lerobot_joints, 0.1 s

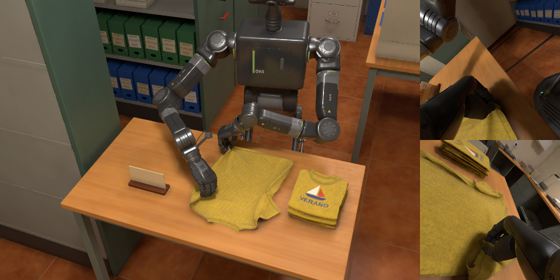R joints 52 37 -49 84 71 -63 -23, 554 -169 20, 1 0 -100, 59 80 0, 5, tips 15 36 125, 21 57 126, 4 56 125, -12 56 122, -28 58 110. L joints 51 7 -73 104 60 -74 -17, 285 -139 16, 1 4 -100, 19 98 4, 0, tips 13 -41 124, 22 -50 126, 2 -51 126, -13 -47 122, -27 -49 109. Torso joints 272. Base. Camera 1717 157 1260, -75 -20 -64, -22 98 -5
{"right_j1.pos": 52.5, "right_j2.pos": 37.1, "right_j3.pos": -49.1, "right_j4.pos": 83.8, "right_j5.pos": 70.5, "right_j6.pos": -63.4, "right_j7.pos": -23.4, "right_grip.pos": 6, "right_thumb_x.pos": 15.3, "right_thumb_y.pos": 36.1, "right_thumb_z.pos": 124.7, "right_index_x.pos": 20.8, "right_index_y.pos": 56.9, "right_index_z.pos": 125.5, "right_middle_x.pos": 4.1, "right_middle_y.pos": 56.0, "right_middle_z.pos": 125.4, "right_ring_x.pos": -12.5, "right_ring_y.pos": 56.5, "right_ring_z.pos": 121.6, "right_little_x.pos": -27.5, "right_little_y.pos": 58.2, "right_little_z.pos": 109.5, "left_j1.pos": 51.1, "left_j2.pos": 6.8, "left_j3.pos": -72.6, "left_j4.pos": 104.3, "left_j5.pos": 59.8, "left_j6.pos": -74.3, "left_j7.pos": -16.5, "left_grip.pos": 0, "left_thumb_x.pos": 12.5, "left_thumb_y.pos": -40.7, "left_thumb_z.pos": 124.1, "left_index_x.pos": 21.6, "left_index_y.pos": -49.9, "left_index_z.pos": 125.5, "left_middle_x.pos": 2.2, "left_middle_y.pos": -51.1, "left_middle_z.pos": 125.8, "left_ring_x.pos": -13.0, "left_ring_y.pos": -46.9, "left_ring_z.pos": 121.9, "left_little_x.pos": -27.2, "left_little_y.pos": -48.8, "left_little_z.pos": 109.0, "t1.pos": 272.3, "forward.pos": 0.0, "left.pos": 0.0, "turn_left.pos": 0.0}

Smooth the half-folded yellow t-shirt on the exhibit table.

{"right_j1.pos": 52.3, "right_j2.pos": 37.3, "right_j3.pos": -49.1, "right_j4.pos": 83.9, "right_j5.pos": 70.6, "right_j6.pos": -63.4, "right_j7.pos": -23.5, "right_grip.pos": 0, "right_thumb_x.pos": 15.3, "right_thumb_y.pos": 41.6, "right_thumb_z.pos": 124.7, "right_index_x.pos": 20.8, "right_index_y.pos": 51.4, "right_index_z.pos": 125.6, "right_middle_x.pos": 4.1, "right_middle_y.pos": 51.0, "right_middle_z.pos": 125.4, "right_ring_x.pos": -12.5, "right_ring_y.pos": 51.5, "right_ring_z.pos": 121.6, "right_little_x.pos": -27.5, "right_little_y.pos": 52.3, "right_little_z.pos": 109.5, "left_j1.pos": 50.9, "left_j2.pos": 6.9, "left_j3.pos": -72.8, "left_j4.pos": 104.0, "left_j5.pos": 59.7, "left_j6.pos": -74.0, "left_j7.pos": -16.7, "left_grip.pos": 0, "left_thumb_x.pos": 21.5, "left_thumb_y.pos": -84.1, "left_thumb_z.pos": 96.5, "left_index_x.pos": 17.8, "left_index_y.pos": -23.4, "left_index_z.pos": 110.9, "left_middle_x.pos": 5.7, "left_middle_y.pos": -36.7, "left_middle_z.pos": 117.8, "left_ring_x.pos": -13.0, "left_ring_y.pos": -47.3, "left_ring_z.pos": 121.8, "left_little_x.pos": -27.1, "left_little_y.pos": -49.5, "left_little_z.pos": 109.0, "t1.pos": 272.2, "forward.pos": 0.0, "left.pos": 0.0, "turn_left.pos": 0.0}
